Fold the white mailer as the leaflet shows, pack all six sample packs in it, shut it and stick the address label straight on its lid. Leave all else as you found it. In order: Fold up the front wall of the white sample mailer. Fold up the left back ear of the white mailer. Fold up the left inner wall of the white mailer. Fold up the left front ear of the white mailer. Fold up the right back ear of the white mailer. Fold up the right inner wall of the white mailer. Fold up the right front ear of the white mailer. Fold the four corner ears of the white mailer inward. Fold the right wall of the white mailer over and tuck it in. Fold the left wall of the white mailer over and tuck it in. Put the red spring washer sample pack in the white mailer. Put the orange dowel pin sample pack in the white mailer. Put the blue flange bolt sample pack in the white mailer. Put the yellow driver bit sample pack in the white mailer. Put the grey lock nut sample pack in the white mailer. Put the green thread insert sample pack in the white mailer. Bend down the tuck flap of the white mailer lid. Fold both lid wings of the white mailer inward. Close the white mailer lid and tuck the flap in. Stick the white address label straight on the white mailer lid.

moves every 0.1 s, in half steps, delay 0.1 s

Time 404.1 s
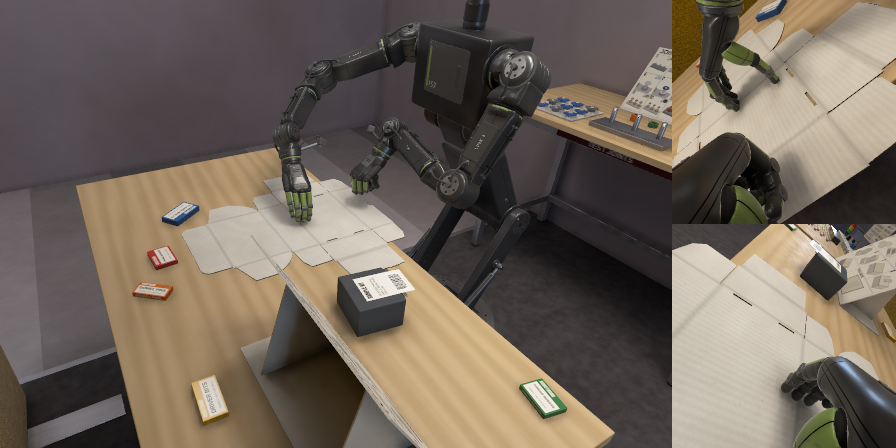C532 R474678549500600499535499406081t515498624i521594625m504594625r488595622l472596606e485603638 L520676575505600502586495551007t516485607i520469583m506456574r490460567l479461560e579641521

R503520503
Rt500503501
Rt499505501
Rm500502501
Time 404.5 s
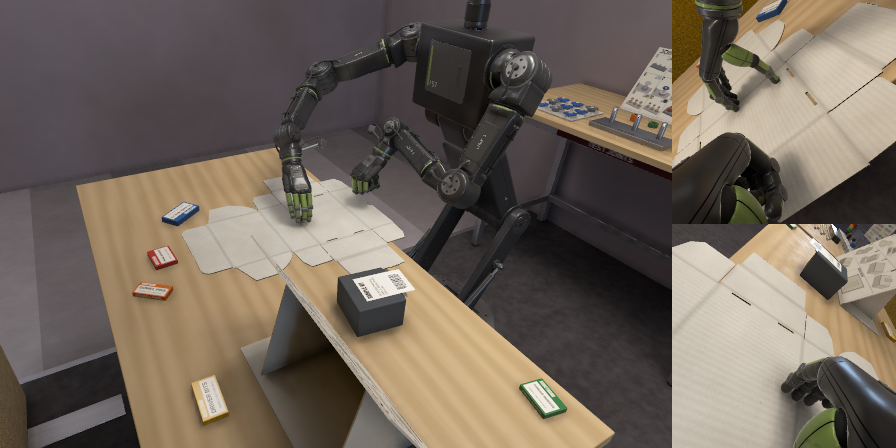C532 R474678548500600499535499406083t516496624i521594625m505593625r488595622l472596606e485604637 L520676575505600502586495551007t516485607i520469583m506456574r490460567l479461560e579641521

Rt499506501
Rm499502501
R503520507t499507501 L500504500
R503524507m499502501 L499524498
R502526505t498508501 L498538496
R502530505m499503501 L498538496
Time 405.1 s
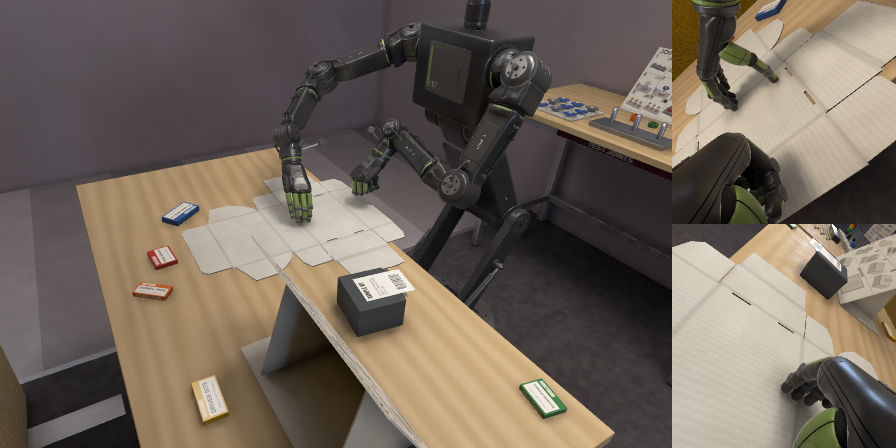C532 R474678548500600499535499406082t516497624i521594625m505594625r488595622l472596606e485604637 L520679575505600502586495551007t516485607i520469583m506456574r490460567l479461560e580642521

R503532507t498509501 L497528497503500501500
Rt498510501 L488522492
Rm498503501 L478518486
Rt498510501 L469512479
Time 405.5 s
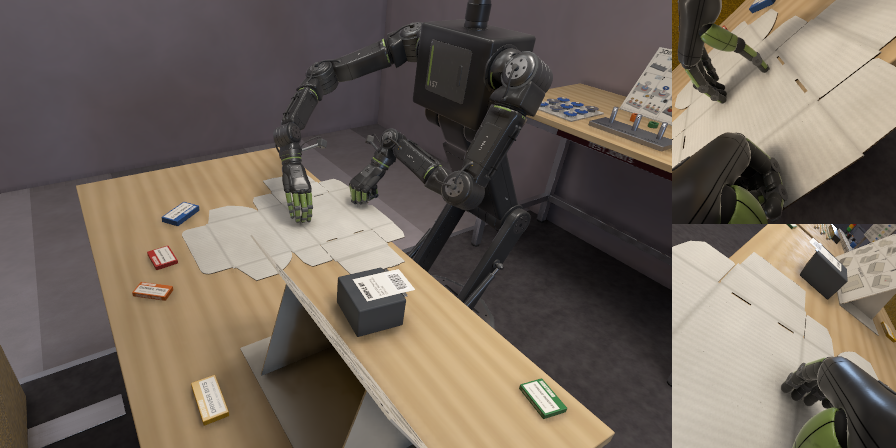C532 R474678548499600499535500406082t515497624i521594625m504594625r488595622l472596606e485604637 L518684574504600503586495550006t516485607i520469583m506457573r490460567l479461560e581642521

R502532505501498497500t498511501m499503501 L468512477e484490490
Rt499511501 L478512481
hold
Rt501511501 Li499499501
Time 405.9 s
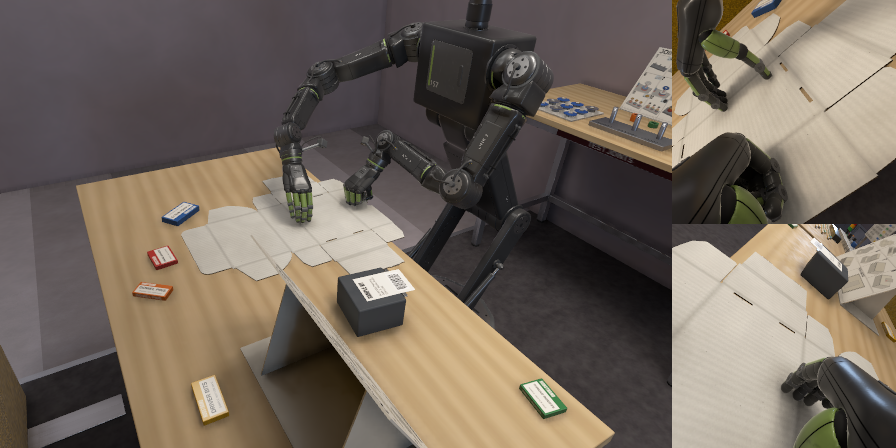C532 R474678549499600499535500406081t513498624i521594625m503595625r488595622l472596606e485604637 L514684572502600502586497550008t517487608i520469583m506458571r490460567l479461560e579641520

Rm501502501
L491506489i499498501
R506536508t501511501m501501501 L490492487i500498502
R508538512t501511501m501501501 L490478487i501499502
R508538514 L489468490i502501501
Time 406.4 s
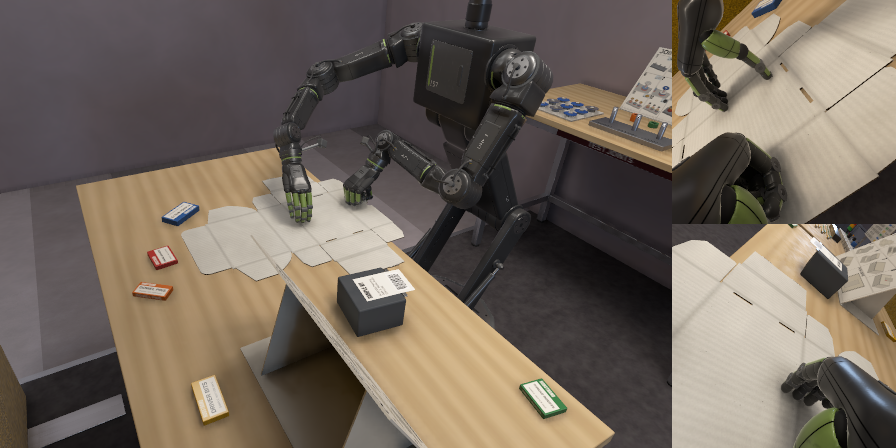C532 R474678549499600499535500406081t514498624i521594625m503595625r488595622l472596606e485604637 L514683571503600502586496550009t517486608i519468582m506457574r490460567l479461560e578641519

Rt502511501m501500501 L490462493
R509538511t502511501 L487458491i500501499
L484460490
Rt502511501m502499502 L488476492500500500500
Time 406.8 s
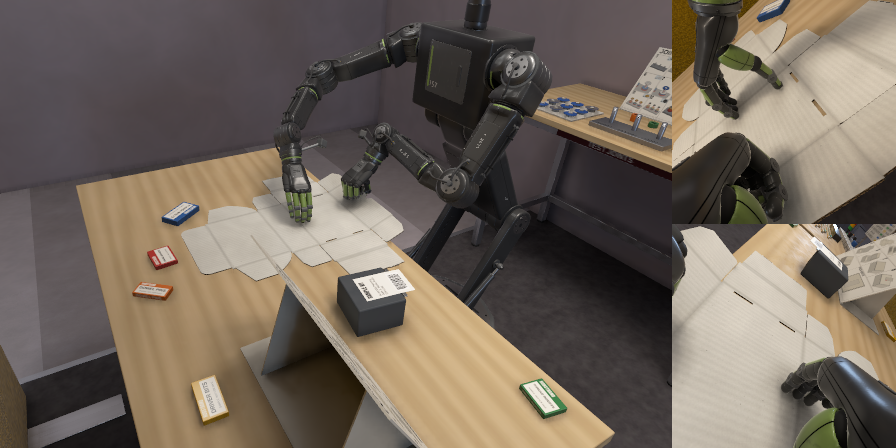C532 R474678549498600500535500406081t514499624i521594625m503596625r488595622l472596606e485604637 L512676570504600503586495550008t517486608i520469583m506456574r490460567l479461560e576639519

Rm502498502
L497494497
R499500498500500500500 L499500498
Rt502511501m501497501
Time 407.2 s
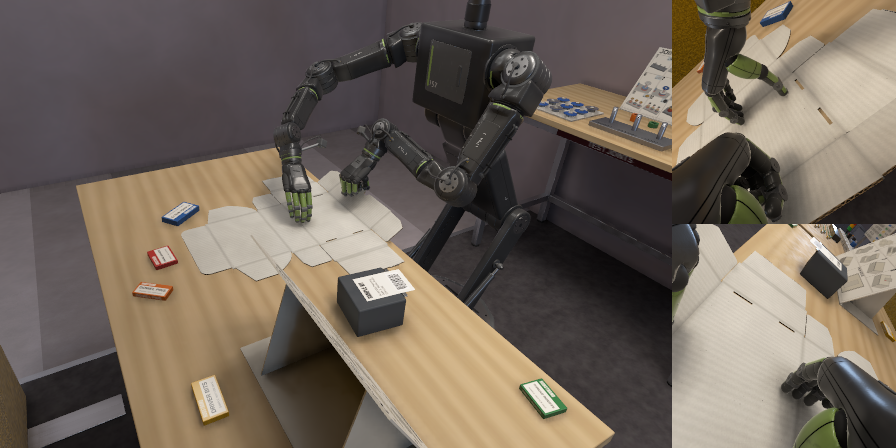C532 R474678549498600499535500406081t514500624i521594625m504596625r488595622l472596606e484603638 L511675570504600502586496550008t517486608i520469583m506456574r490460567l479461560e576639519

hold
Rt501505501m499500499
hold
R508508503t500504501 L502494499
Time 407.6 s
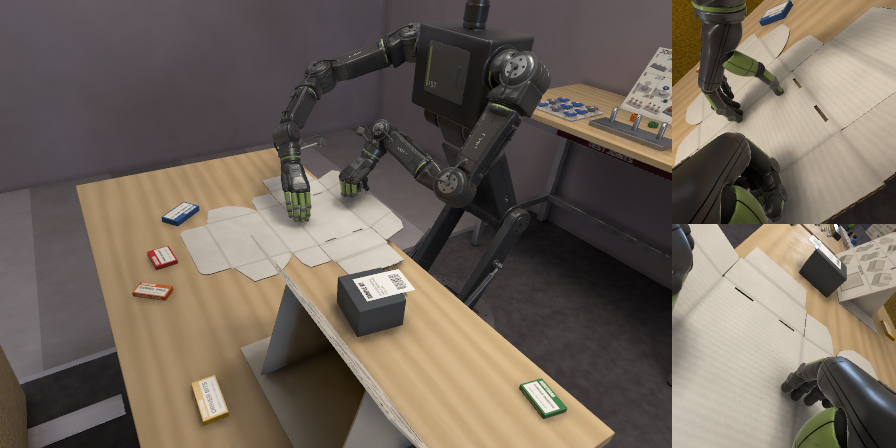C532 R473677548498600500535501406075t516504625i521594625m504594626r488595622l472596606e484603637 L511675569504600503586495550008t516485607i520469583m506456574r490460567l479461560e576639519

R512528508498498496500t501503500 L496480495499500503500
R517548514498498495500t501502500 L487462491496500506500
R516550517t502502500 L481456487492500512500
R512548517 L474460486489500518500
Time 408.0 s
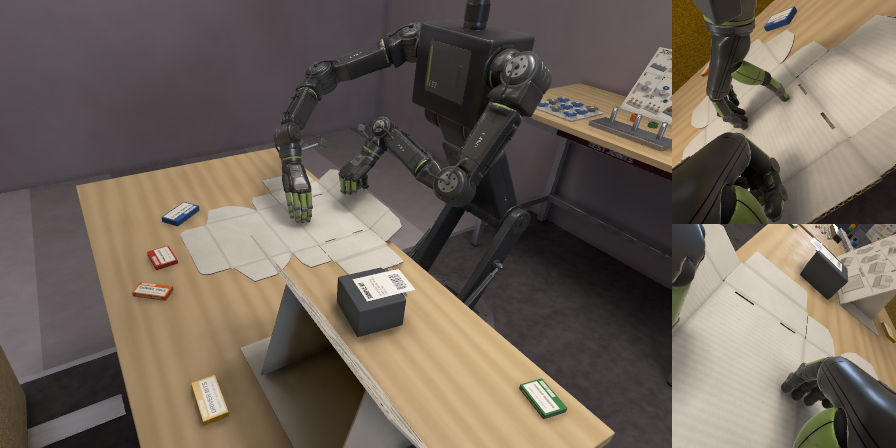C532 R475678548498600499535500406078t512501624i521594625m504594625r488595622l472596606e485604637 L509670568500600500586500551008t517485608i520469583m506456574r490460566l479461560e574637518

Rt505503501 L470466483485500525500
Rt506503501 L470468483484500527500
Rt507503501 L469476481484500527500e490486487
Rt508503501m501501501 L467486480486500526500e490488487
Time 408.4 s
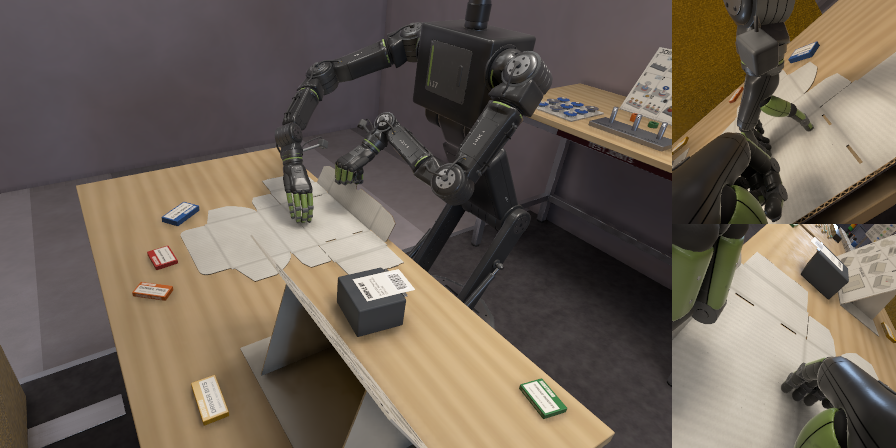C532 R475678548498600499535500406079t512500624i521594625m503594625r488595622l472596606e485604637 L503663565481598489584522549008t517486608i520469583m506456574r490460567l479461560e572635516

L465498476487500524500e494492487
Rt509503501 L465510472487498519500e499496489
Rm502501501 L468520464492498510500e506494484
Rt510502502 L476526456497500503500e511494475
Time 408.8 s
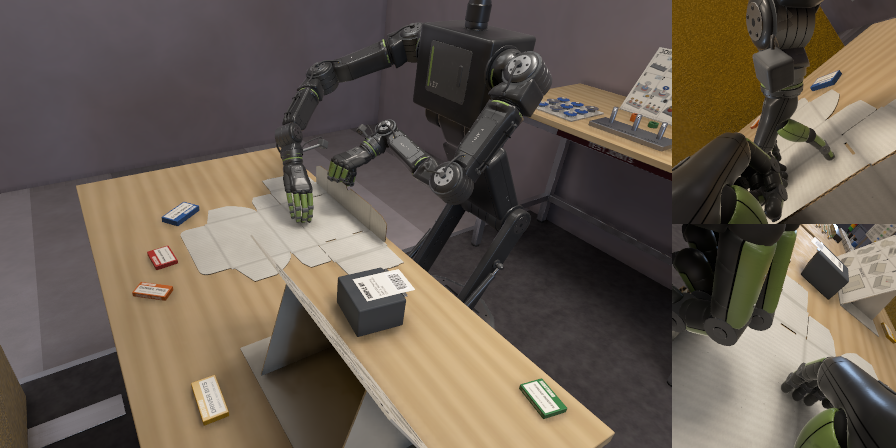C532 R475678548498600499535500406079t512500624i521594625m503594625r488595622l472596606e485604637 L496663560465592480579540547008t517485607i520469583m506456574r490460567l479461560e571634513

Rt510502502 L483528448
Rt511502501m501501501 L488528449
Rm501502501 L492520462
Rt511502500
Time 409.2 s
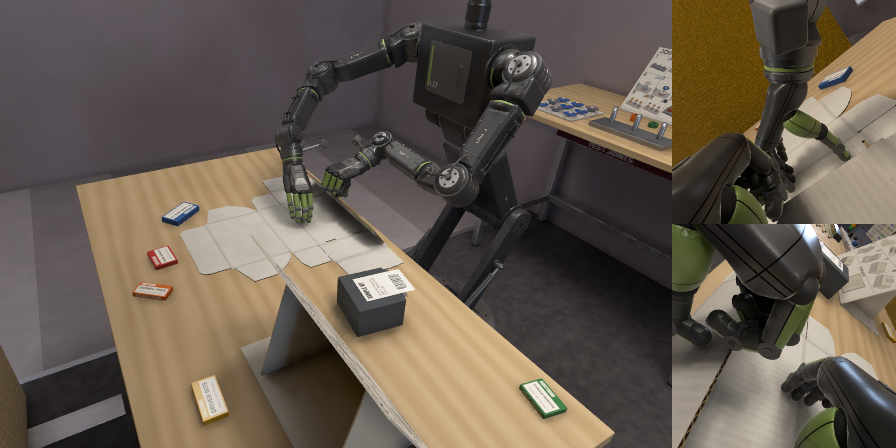C532 R474678548497600499535500406079t513500625i521594625m505593625r488595622l472596606e485604637 L493667550464591479579541546007t517485607i520469583m506456574r490460567l479461560e574633508

Rt511502501
Rm500503501
Rt512501501 L498502496499502498500
L506468493499516492500
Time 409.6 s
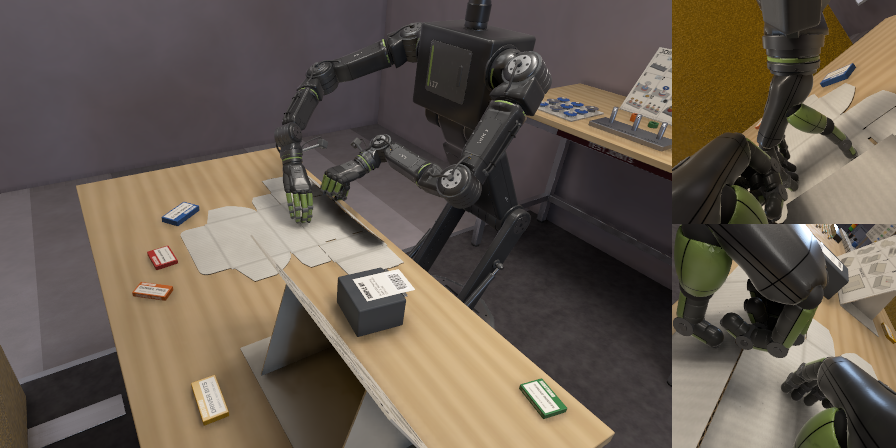C532 R474678548497600499535500406079t513500625i521594625m505594625r488595622l472596606e485604637 L492667550464591480579541546007t517485607i520469583m506456574r490460567l479461560e574632507

L514430487498536486500e504454432
Rt513500500 L515424471498546481500e513434408
L514440454500548480500e528426406
Rm499504501 L511464433500548480500e546422404
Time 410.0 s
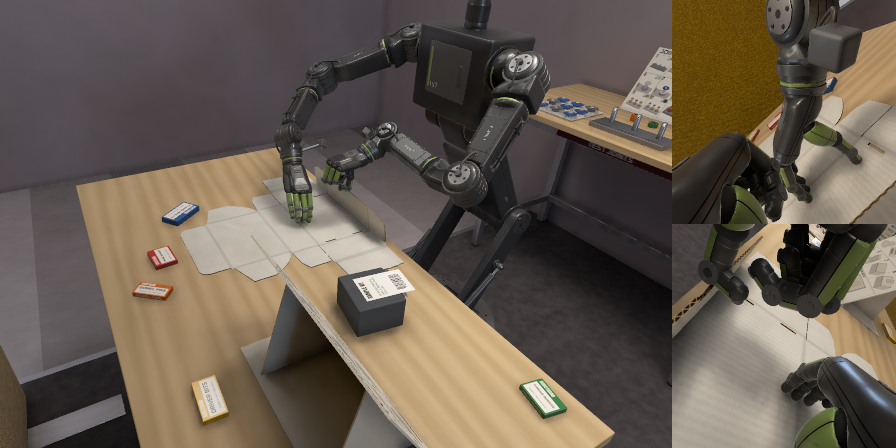C532 R474678548497600499536500407079t514500625i521594625m505593625r488595622l472596606e485604637 L495655545469594486591533523007t516485607i520469583m506456574r490460566l479461560e577620491

L508482413498548481500e561416406
L506496403500548480500
Rt513500500 L503502400500548480500
Rm499505501 L495508408501546482500
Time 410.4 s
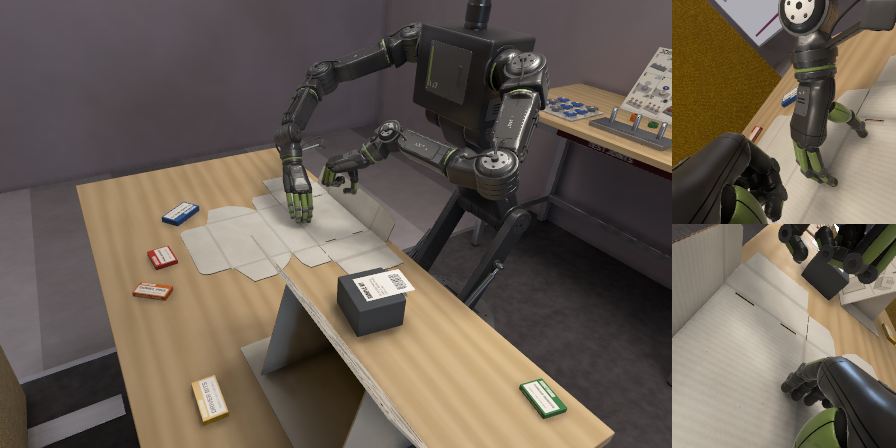C532 R474678548498600499536500407079t514500624i521594625m504593625r488595622l472596606e485604637 L497652527479598493597520488007t516485607i520469583m506456574r490460566l479461560e589603474

Rt514501500 L486514416500542485500
Rt514501500m499506501 L479520424500538487500
L475524430500534487500
L472528434499534487500
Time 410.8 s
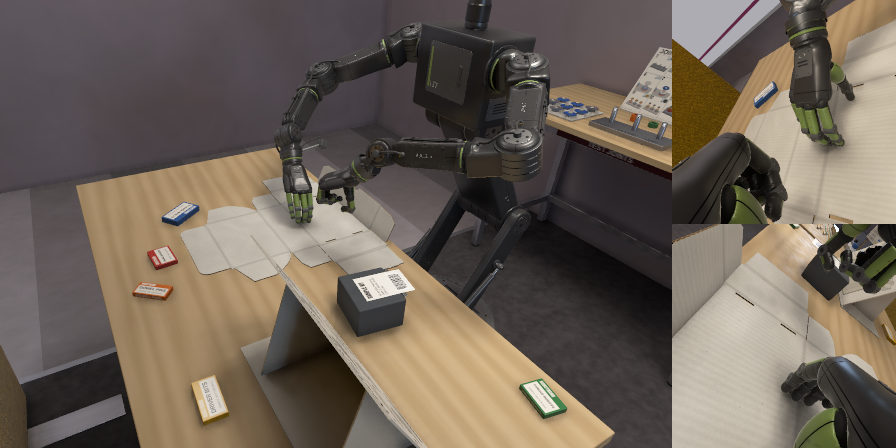C532 R474678548498600499536500407079t514499624i521594625m504593625r488595622l472596606e485604637 L495656509490599497591508459007t516485607i520469583m506456574r490460567l479461560e588591471

Rt515501501 L476540438498538486500
Rm498506501 L481552445498544486500
Rm498507501 L493556459499540487500
L501552478498532490500
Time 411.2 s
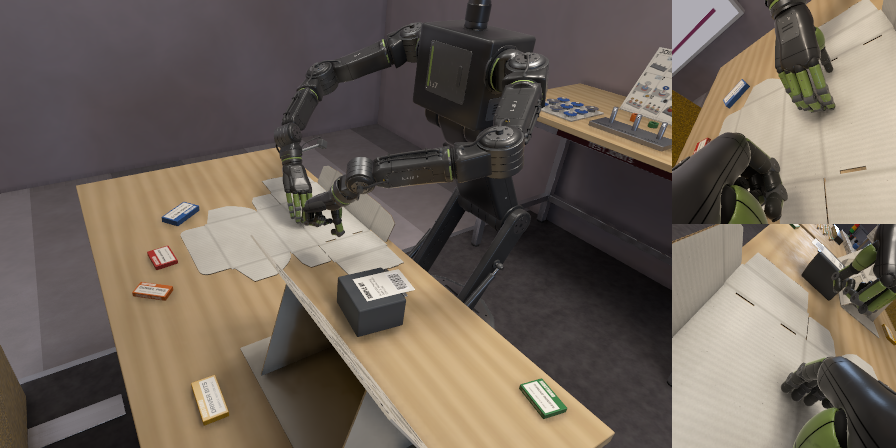C532 R474678548498600499536500407079t514500624i521594625m504593625r488595622l472596606e485604637 L490666496500600498576499435007t516485607i520469583m506456574r490460567l479461560e578597477

Rt515500500 L504534489497520493500
L501514497
Rm498508501
Rt516500500
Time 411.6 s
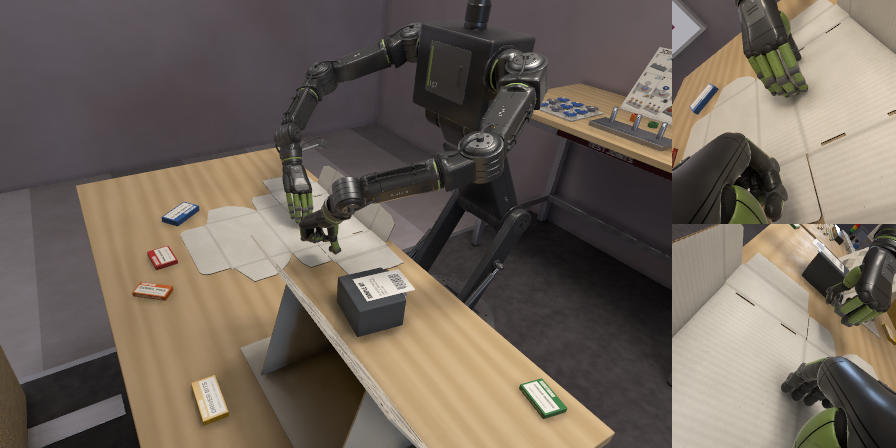C532 R474678548498600499536500407080t514500624i521594625m504594625r488595622l472596606e485604637 L491672494504600496567495426007t516485607i520469583m506456574r490460567l479461560e575600480

hold
hold
Rm499507501
L495498504
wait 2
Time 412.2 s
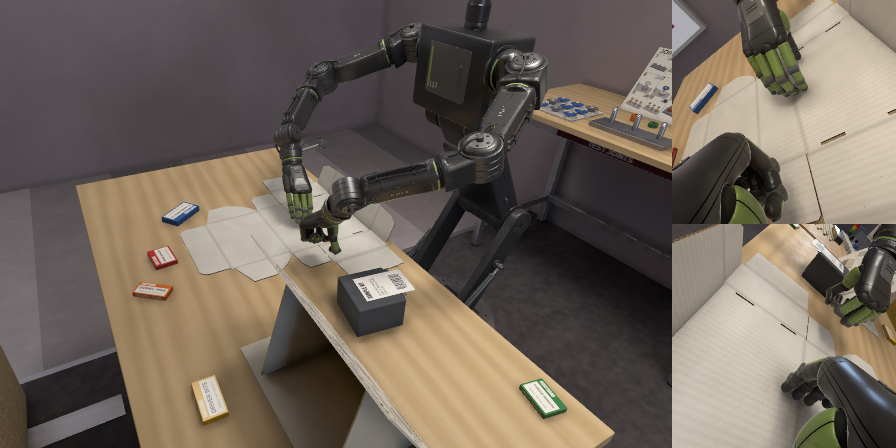C532 R474678548498600499536500407080t515500624i521594625m504595625r488595622l472596606e485604637 L491672494503600496567495426007t516485607i520469583m506456574r490460567l479461560e574600480

Rt516500500
hold
L499506498
L498522490500504500500
L497536488500506500500
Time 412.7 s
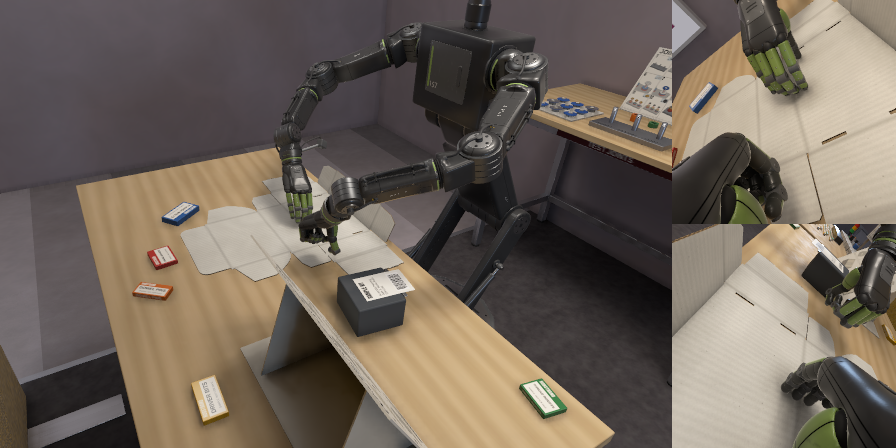C532 R474678548498600499536500407080t515500624i521594625m504595625r488595622l472596606e485604637 L491674493503600496567495426007t516485607i520469583m506456574r490460567l479461560e573601481

L497540493
L497536499
Rt516499500 L499530503
Rm499506500 L498524505
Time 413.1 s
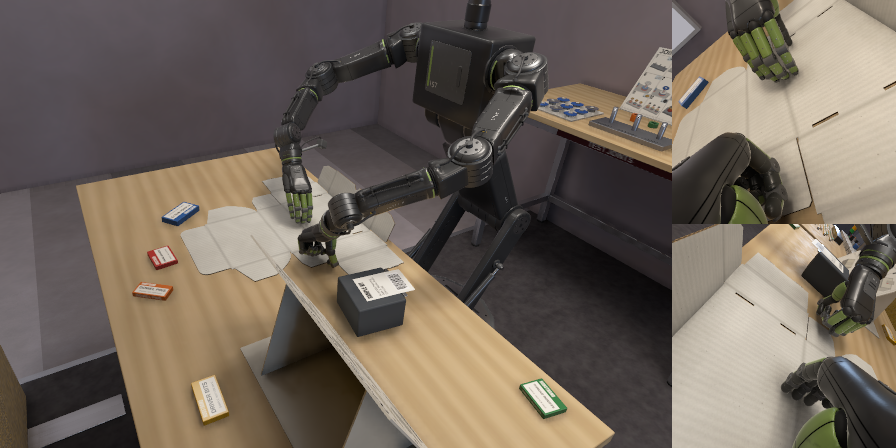C532 R474678548498600499536500407080t515500624i521594625m504595625r488595622l472596606e485604637 L490682492503600496565495424007t516485607i520469583m506456574r490460567l479461560e571606485

L492516512e487502510
L488514521
Rt517499500 L485514531
L485514531
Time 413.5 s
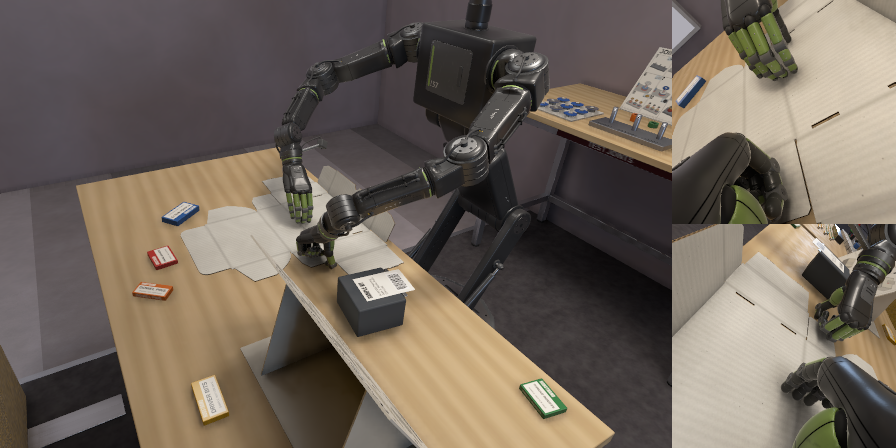C532 R474678547497600499536500407080t515499624i521594625m504595625r488595622l472596606e485604637 L488683495503600495566495425007t516485607i520469583m506456574r490460567l479461560e568605487

Rm500505501 L491514524
L495514518
hold
hold
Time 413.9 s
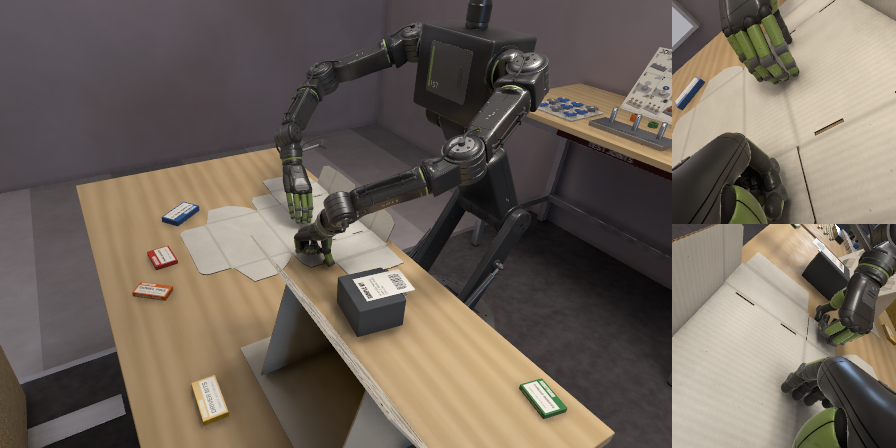C532 R474678547497600499536500407080t515499625i521594625m504594625r488595622l472596606e485604637 L488683495503600495566494425009t516487608i520469583m506456574r490460567l479461560e568605487

R508542514 L499500512
R504538509 L501486508
R504538509 L500472509
L497462512
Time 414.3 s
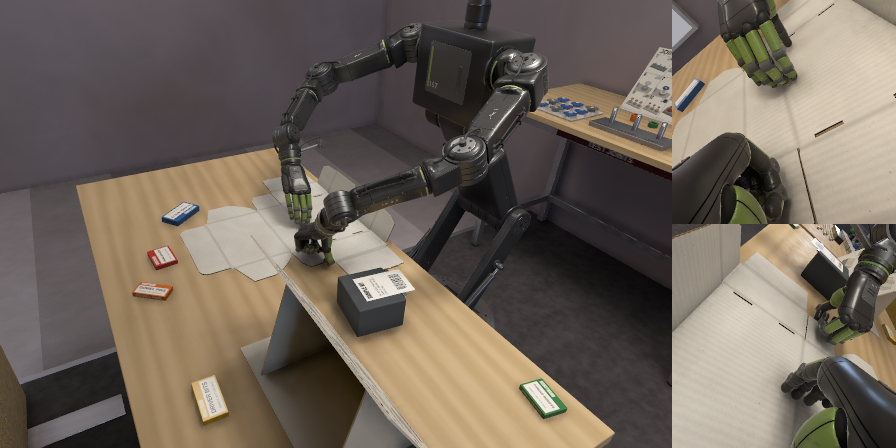C532 R473678547498600499536500407082t519497625i521594625m505595625r488595622l472596606e485604636 L488681496504600495565494424009t515487608i520469583m506456574r490460567l479461560e568605486

Rt501504500i500498500m499500500 L493458519
Rt497509501i500496500m499498500 L490458522
Rt497514501i500494500m499496500 L488460527505500502500
Rt498513502i500496501m500497501 L485462531509500505500
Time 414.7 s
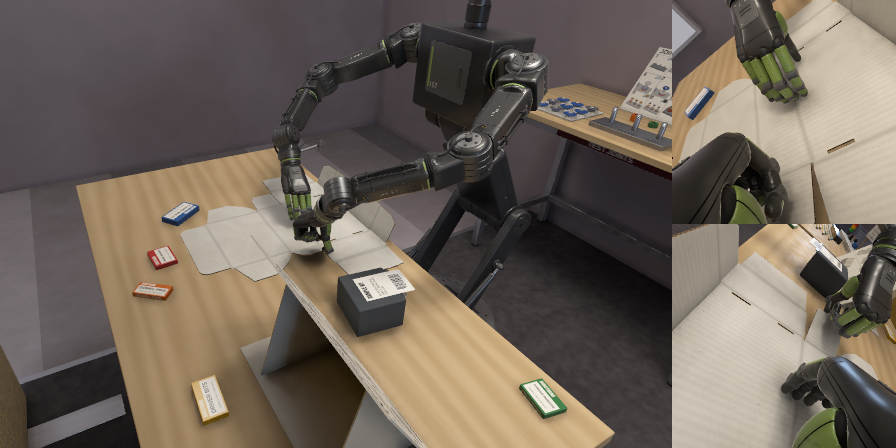C532 R474678546499600499536500407082t517496624i521593625m504594625r488595622l472596606e485605636 L487673498503600496565495424009t515486608i520469583m506456574r490460567l479461560e570601483

Rt499510501i500498501m500498501 L484466533514500511500
Rt499508501i500499501 L483468536518500516500e515506493
L483476536523500520500e515514495
Rt499509501 L483484536525500521500
